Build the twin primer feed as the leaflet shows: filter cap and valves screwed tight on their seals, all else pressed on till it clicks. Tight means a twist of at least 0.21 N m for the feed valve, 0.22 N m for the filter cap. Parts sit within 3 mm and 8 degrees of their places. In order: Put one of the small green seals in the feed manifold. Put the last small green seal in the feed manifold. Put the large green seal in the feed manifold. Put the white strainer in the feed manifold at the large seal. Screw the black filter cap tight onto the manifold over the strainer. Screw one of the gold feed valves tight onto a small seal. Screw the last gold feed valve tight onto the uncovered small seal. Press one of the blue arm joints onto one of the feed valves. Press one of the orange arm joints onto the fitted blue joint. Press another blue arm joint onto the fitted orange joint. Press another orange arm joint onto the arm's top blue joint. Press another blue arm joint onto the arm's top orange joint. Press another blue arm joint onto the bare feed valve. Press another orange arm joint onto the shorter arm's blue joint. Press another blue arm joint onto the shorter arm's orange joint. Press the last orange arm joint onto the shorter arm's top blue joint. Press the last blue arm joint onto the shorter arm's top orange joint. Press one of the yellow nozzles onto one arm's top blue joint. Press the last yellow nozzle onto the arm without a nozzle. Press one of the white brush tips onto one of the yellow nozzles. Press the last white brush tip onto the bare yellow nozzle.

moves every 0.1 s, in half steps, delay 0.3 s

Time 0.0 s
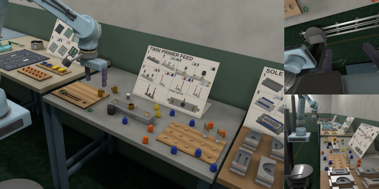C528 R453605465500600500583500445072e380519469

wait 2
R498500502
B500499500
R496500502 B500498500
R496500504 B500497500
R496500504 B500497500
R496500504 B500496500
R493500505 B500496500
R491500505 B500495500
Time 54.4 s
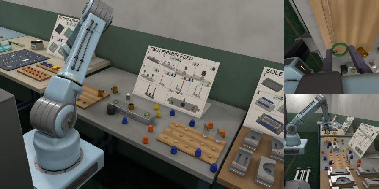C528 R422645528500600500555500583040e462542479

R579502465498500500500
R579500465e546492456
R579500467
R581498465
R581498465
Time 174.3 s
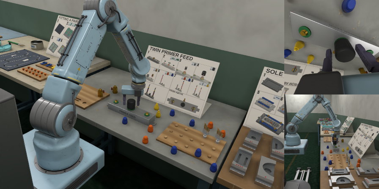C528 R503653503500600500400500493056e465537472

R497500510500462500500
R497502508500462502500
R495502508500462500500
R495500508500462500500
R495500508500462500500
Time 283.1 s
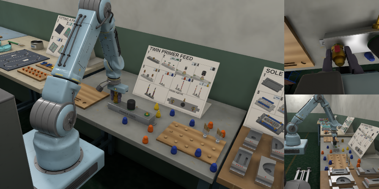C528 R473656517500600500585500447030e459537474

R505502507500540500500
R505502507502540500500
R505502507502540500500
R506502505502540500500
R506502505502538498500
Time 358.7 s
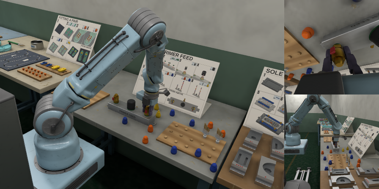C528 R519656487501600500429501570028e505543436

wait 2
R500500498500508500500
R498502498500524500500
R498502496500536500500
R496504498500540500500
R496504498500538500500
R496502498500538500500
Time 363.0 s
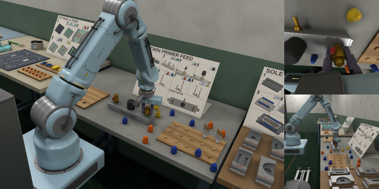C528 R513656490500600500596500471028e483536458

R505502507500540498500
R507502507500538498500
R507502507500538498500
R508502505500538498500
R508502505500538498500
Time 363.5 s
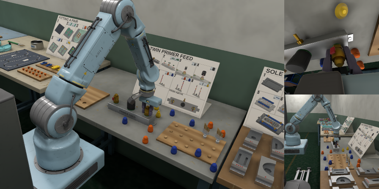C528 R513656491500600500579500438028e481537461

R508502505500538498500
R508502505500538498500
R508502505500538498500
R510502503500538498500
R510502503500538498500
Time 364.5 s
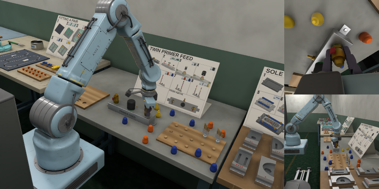C528 R515656493500600499513499401028e475539468

R510500501500538498500
R510502499500538498500
R508502499500538498500
R508502499500538498500
R508502499500538498500
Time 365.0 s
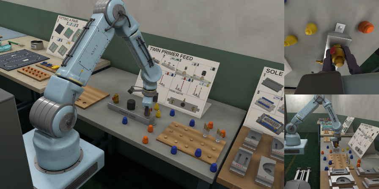C528 R517656493500600499476499403028e473540471

R508502499500538498500
R508502497500538498500
R508502497500538498500
R508502497500538498500
R508502497500538498500
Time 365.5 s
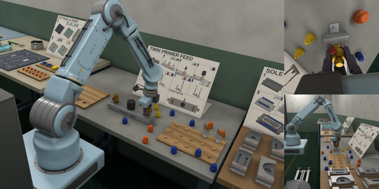C528 R518656492500600499447500415028e471541474

R506502497500538498500
R506502497500538498500
R507502495500538498500
R507502495500538498500
R507502495500540498500
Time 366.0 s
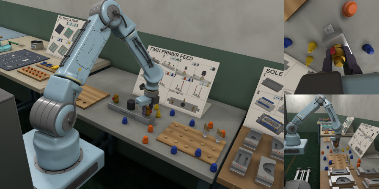C528 R519656492500600500420500440028e469543477

R505502494500538498500
R505502494500538498500
R505502494500538498500
R505502494500538498500
R503502494500538498500
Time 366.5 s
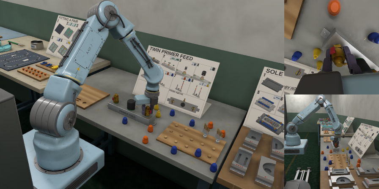C528 R519656491500600500404500473028e466544480

R503502494500530498500
R502502496500514498500
R502502498498504498500
hold
hold
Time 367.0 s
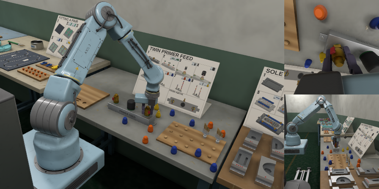C528 R520656489500600500400500507028e464546483

R502502498500502498500
R502502498500506498500
R502502498500510498500
R502502498500512498500
R502502498500512498500
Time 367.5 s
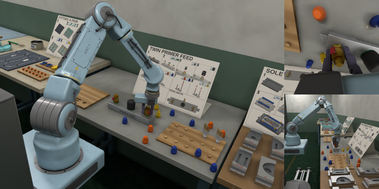C528 R520656489500600500400500509028e463547483

R502502498500510498500
R502502498500510498500
R502502498500510498500
R502502498500512498500
R502502498498512498500
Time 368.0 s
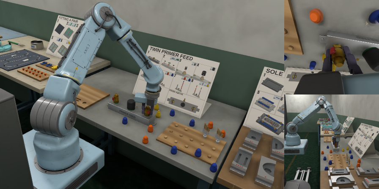C528 R520656489500600500402500520028e462547484

R502502498498510498500
R502502498500510498500
R502502498500512500500
R502502498500512500500
R502502498500512500500
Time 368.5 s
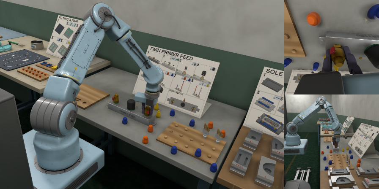C528 R520656489500600500405500530028e461548485

R502502498500512498500
R502502498500512498500
R502504498500510500500
R502502498500510500500
R500502498500512500500
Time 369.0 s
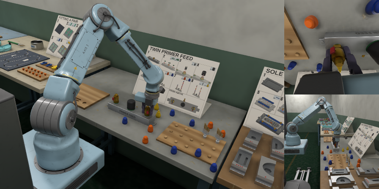C528 R519656488500600500409500541028e460549486

R500502498500512498500
R500502498500512498500
R500502498500512500500
R500502498498510500500
R500502498498510500500
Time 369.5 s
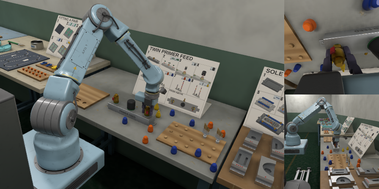C528 R519656488500600500414500551028e459550487

R500504498500512500500
R500502498500512500500
R500502498500512500500
R500502498500512500500
R500504498500510500500
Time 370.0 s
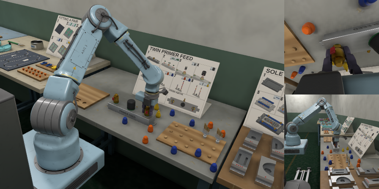C528 R519656488500600500419500559028e458551488

R500502498500510500500
R500502498500512500500
R500502498500512500500
R500502498500512500500
R500502498500510500500
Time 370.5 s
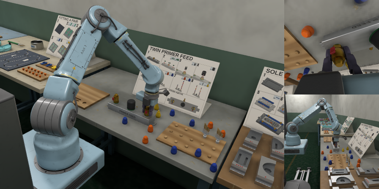C528 R519656487500600500427500568028e457552489

R500502498500508500500
R500502500500506500500
hold
R500500500500500500500
hold
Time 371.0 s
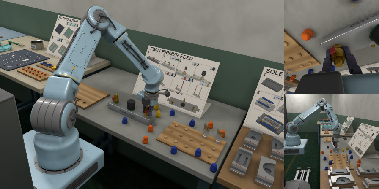C528 R519656487500600500432500574028e456552490

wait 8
R500500500500502500500
R500500500500506500500
hold
R500500500500504500500
hold
hold
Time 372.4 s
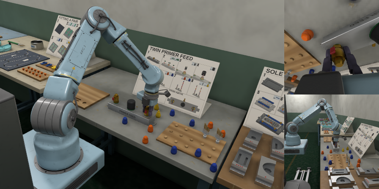C528 R519656487500600500434500575028e456552490

hold
R500500500500506500500
R498500500500508500500
R500500500500506500500
hold
R500500500
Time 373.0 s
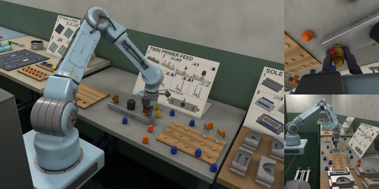C528 R519656487500600500437500577028e456553491

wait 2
R500500500500506500500
R500500500500508500500
hold
R500500500500504500500
hold
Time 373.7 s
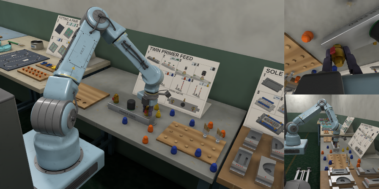C528 R518656487500600500439500579028e456553491

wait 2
R500500500500506500500
R498500500500510500500
hold
R500500500
hold
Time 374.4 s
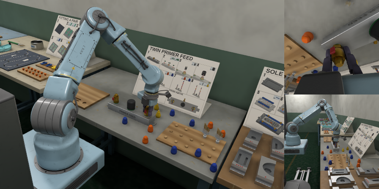C528 R518656487500600500441500581028e455553491

hold
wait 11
R500500500500504500500
R500500500500508500500
hold
hold
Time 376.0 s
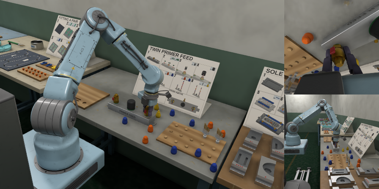C528 R518656487500600500443500582028e455554491

hold
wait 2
R500500500500504500515
R500500500500502500510
hold
hold
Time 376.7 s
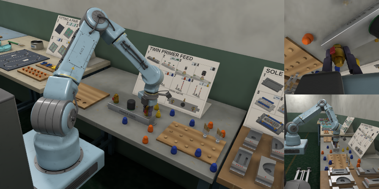C528 R518656487500600500445500584028e455554492

R500500498
R502500496
R502500496
hold
hold
R500494500
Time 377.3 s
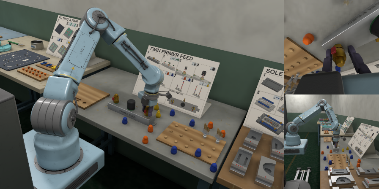C528 R519656486500600500446500584038e455554492

R500488500
R500480500
R500476500
R500470500
R500464500
R500462500
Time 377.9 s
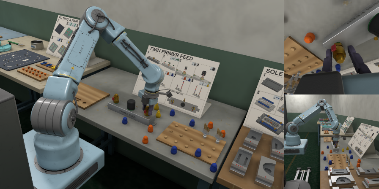C528 R519653486500600500446500584038e454552490

R500464500
R502476500500494500500
R502488502500484500500
R502494504500474500500
R502490504500468500500
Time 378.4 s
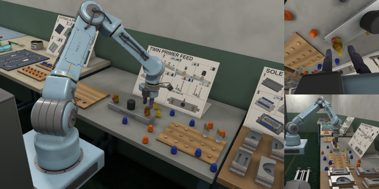C528 R519644486500600500445500584038e451546487

R498490502500464500500
R494494501500462500500
R494494501500464500500
R494496503500464500500
R492498503500464500500
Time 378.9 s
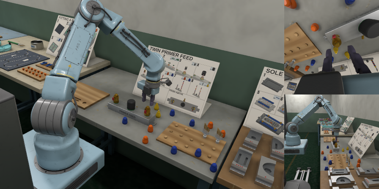C528 R518641487500600500424500565038e452542482

R490498501500464500500
R490498501500464500500
R490498503500464500500
R492498503500464500500
R492498501500464500500
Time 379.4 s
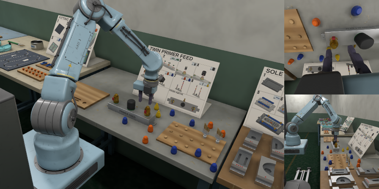C528 R517641487500600500408500539038e453539479

R490500501500464500500
R488500503500464500500
R486500503500464500500
R488500503500464500500
R488500503500464500500
